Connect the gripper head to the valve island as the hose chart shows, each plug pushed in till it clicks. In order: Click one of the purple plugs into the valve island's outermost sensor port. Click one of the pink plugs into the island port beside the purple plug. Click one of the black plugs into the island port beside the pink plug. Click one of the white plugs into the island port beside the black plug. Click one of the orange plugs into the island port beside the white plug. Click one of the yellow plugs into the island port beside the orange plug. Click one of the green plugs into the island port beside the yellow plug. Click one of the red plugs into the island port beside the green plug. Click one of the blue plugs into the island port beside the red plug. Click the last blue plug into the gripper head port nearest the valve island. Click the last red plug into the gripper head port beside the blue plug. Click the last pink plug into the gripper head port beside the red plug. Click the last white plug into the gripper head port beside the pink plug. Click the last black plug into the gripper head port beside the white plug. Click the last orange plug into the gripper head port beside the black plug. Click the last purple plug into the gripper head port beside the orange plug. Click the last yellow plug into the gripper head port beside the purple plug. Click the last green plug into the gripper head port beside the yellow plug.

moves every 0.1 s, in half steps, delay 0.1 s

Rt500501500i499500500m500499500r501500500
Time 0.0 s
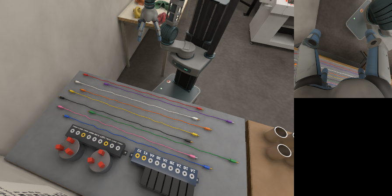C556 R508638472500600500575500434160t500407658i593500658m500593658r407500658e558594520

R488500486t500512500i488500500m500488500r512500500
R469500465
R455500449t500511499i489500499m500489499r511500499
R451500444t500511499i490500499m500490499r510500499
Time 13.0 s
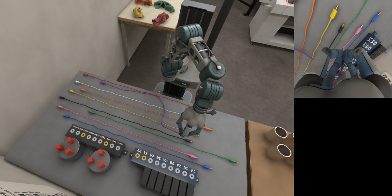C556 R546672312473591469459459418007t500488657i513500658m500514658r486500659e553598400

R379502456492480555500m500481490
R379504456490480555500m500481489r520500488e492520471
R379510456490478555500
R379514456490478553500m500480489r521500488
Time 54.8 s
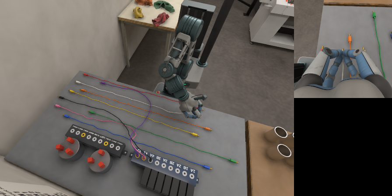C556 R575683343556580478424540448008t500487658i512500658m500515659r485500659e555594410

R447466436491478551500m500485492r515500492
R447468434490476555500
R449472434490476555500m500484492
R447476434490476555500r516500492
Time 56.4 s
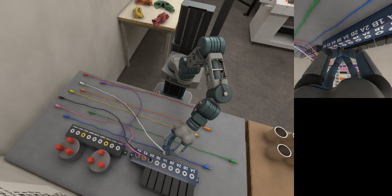C556 R527675291439564453503443418008t500487658i512500658m500514658r486500658e575603383

R468528469495492520500m500479487r520500488
R479528481r521500488
R485522490m500478487
R492512497
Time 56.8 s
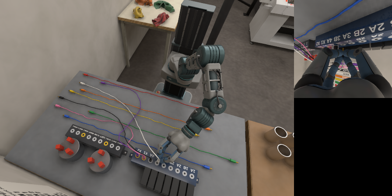C556 R522680286436558450511442419008t500487658i512500658m500514658r486500658e573607377

R498504500m500477486r522500487
hold
Rr523500487
R500500500500500502500m500476486
R500504500499500506500m500476485
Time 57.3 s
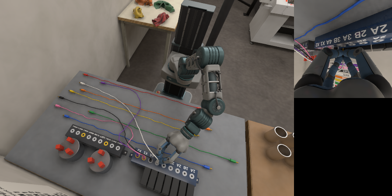C556 R522681286436557449511442420008t500487658i512500658m500514658r486500658e573608376

R502510498499500508500m500475485r524500486
R500510498499500506500
R500506500m500475484
R498506502m500474484r525500485
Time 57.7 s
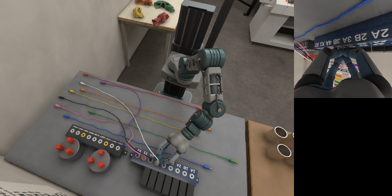C556 R522683285434554449514442420008t500487658i512500658m500514658r486500658e575609374

R500506502
R500506500m500473483r526500484
R500504500
R500504500
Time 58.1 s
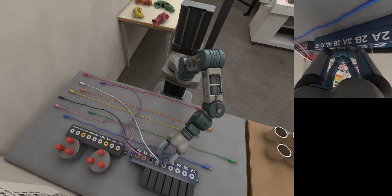C556 R522684285433554449514441420008t500487658i512500658m500514658r486500658e575609374

Rm500472482r527500483
hold
Rr528500483
Rm500471482
R500504500m500471481r528500482
R500510500r529500482
R500516500m500470481
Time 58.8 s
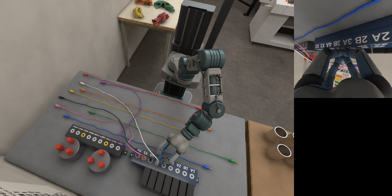C556 R522684285433554449514441420008t500487658i512500658m500514658r486500658e575610374

R500522500m500470480r530500481
R500524500504500499500m500469480
R500524502507500495500
R500526500512500486500m500469479r530500480
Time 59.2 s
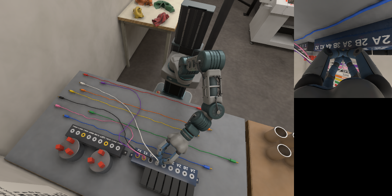C556 R522685285433554449514441420007t500488658i512500657m500514658r486500658e575610373

R498524500524500473500t500499500r531500480
R498520500534500462500m500468478
R500514500537498455500r531500479
R502510500532498462500m500467478r532500479
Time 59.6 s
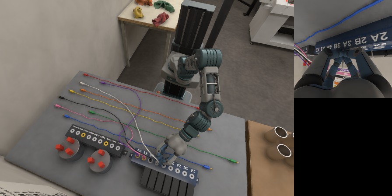C556 R522685285444572458503452413006t500489657i510500657m500514658r486500658e568609374

R504510503522498475500
R504508503t500504500i496500500m500488494r511500494
R504504503t500505500i495500500m500495497r505500497
R504502503505500497500t500505500i495500500m500496498r503500498
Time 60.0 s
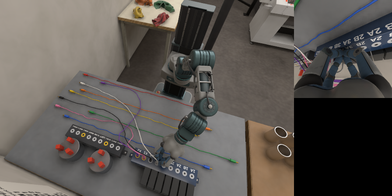C556 R522685286456583466498461408007t500489658i511500658m500515659r485500659e564610373

R504498503t500504498i494500497m500491496r509500496
Rt500511493i484500489m500480489r520500489
Rt500519488i472500481m500471482r530500482
R498500500t500521486i469500478m500470480r530500480
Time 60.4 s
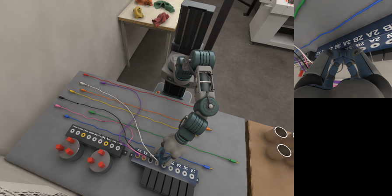C556 R523685286457584468497463407001t500491658i510500658m500510657r489500657e565610373

Rt500520487i470500479m500472481
Rr528500481
Rt500519488
R500500502t500513492i479500486m500480487r520500487
R502498502t500501497i495500495m500496496r504500496
R507492505t500491500i508500500m500508501r492500501
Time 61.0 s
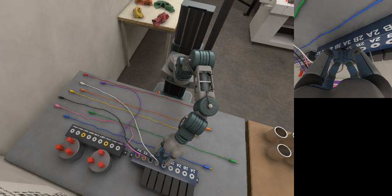C556 R523685286457584468497463407001t500490657i510500657m500510656r490500657e564610373

R513484510i508500500
R524470518t500489501i512500501m500511501r489500501
R539460526500500498500
R555456536502506488500
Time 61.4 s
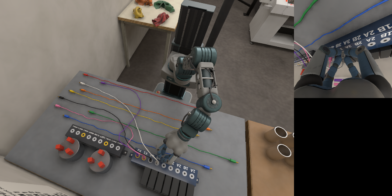C556 R528679290457584468497463407023t500478657i521500658m500521657r479500657e567606377

R568456546503516476500i502500500
R581462554507524465500
R592470560509530455500i499500500
R598480561510534445500t500501500e496478542
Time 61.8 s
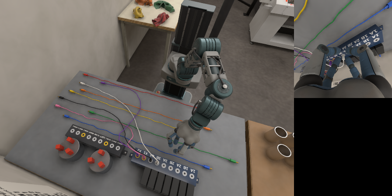C556 R545671301473593476475469408027t500477657i523500658m500523657r477500657e570601386

R598488563511536441500r501500500
R594498562511538441500
R592504562511538441500
R590512562511538437500
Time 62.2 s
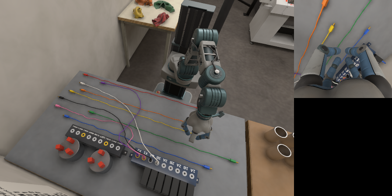C556 R566670313507598484443491418026t500478657i522500658m500523657r478500657e567597395

R590520564511538435500
R586530561512538433500
R585536557512538433500
R572540547511536439500
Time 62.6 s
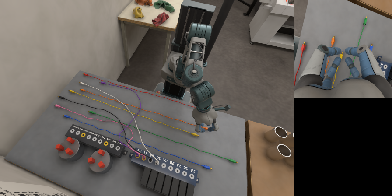C556 R586676326544588483426525438026t500478657i522500658m500523657r478500657e562595400

R555544536509530451500
R533542523505520466500
R514536512503510482500
R503520505
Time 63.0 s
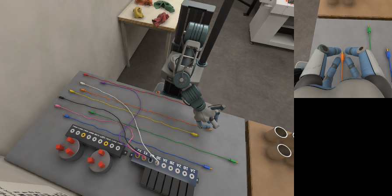C556 R594684331562575478426546451026t500478657i522500658m500523657r478500657e559596399

R502508502
hold
R500500500
hold
R500508500500500498500
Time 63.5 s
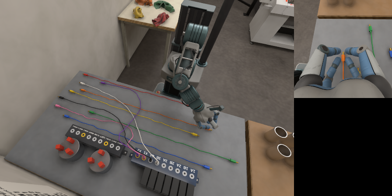C556 R594685331562575478427547451026t500478657i522500658m500523657r478500657e559596398

R500524500
R500536498498502498500
R500542498
R500538500
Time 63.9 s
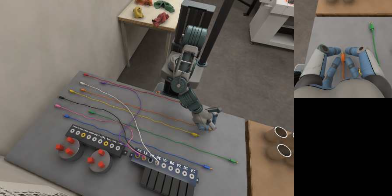C556 R595691331563574477427548451026t500478657i522500658m500523657r478500657e557598395

R500530502
R500520502
hold
hold
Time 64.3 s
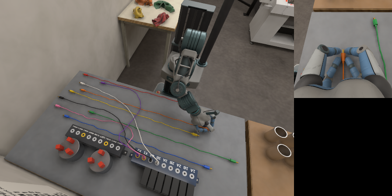C556 R595696331563574477427548451026t500478657i522500658m500523657r478500657e556599392

R500500500t500505500i495500500m500496500r504500500
Rr505500500
Rt500505500i494500500m500495500
Rt500505500i494500500m500495500r505500500
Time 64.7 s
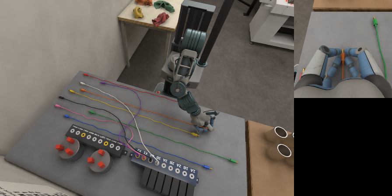C556 R595696331563574477427547451018t500483657i518500658m500520658r481500658e556599392

Rt500505500i494500500m500494500r506500500
Rt500505500i494500500m500494500r506500500
Rt500505500i494500500m500492499r508500499
Rt500505500i494500500m500491498r509500498
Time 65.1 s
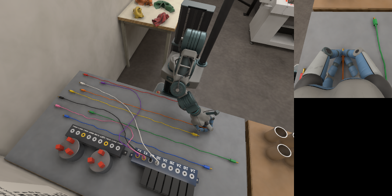C556 R594696331563574477427547451011t500488658i512500658m500519660r482500660e556599392

Rt500506500i494500499m500490498r510500498
Rm500489497r511500497
Rm500488497r511500497
R502500498t500506497i492500496m500489495r511500495
Rt500508496i490500495m500487493r514500493
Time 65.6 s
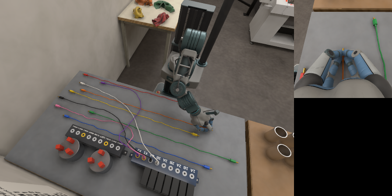C556 R594696331563574477427547451008t500490660i511500660m500518661r483500661e556599392

R502500498t500505497i493500496m500488494r512500494
Rt500500497i498500497m500494496r506500496
Rt500497498i502500498m500497498r503500497
Rt500497499i503500499
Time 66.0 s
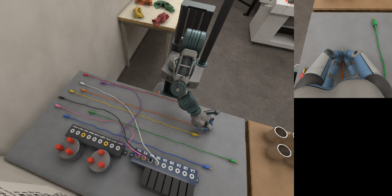C556 R595695331563574477427547451007t500489658i511500659m500515659r485500660e556599392

Ri502500499m500496498
R500500500m500495497r504500497
R498496500r505500497
R498488500i499500500m500494497r506500497
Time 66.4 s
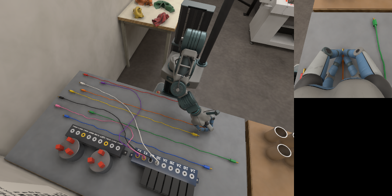C556 R595695331563574477427547451009t500487658i514500658m500515659r485500659e556599392

R498478500m500493497
R500470502t500501500r507500497
R498466502i499500500m500492497r508500497
R498464502m500492496r508500496
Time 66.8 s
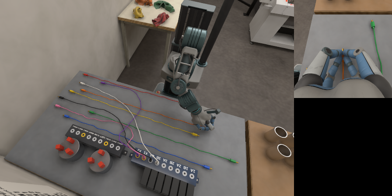C556 R594690331563574477427547451009t500487658i513500658m500515659r485500659e557597396

R498476502m500491496r509500496
hold
Rm500490495r510500495
Rr511500495
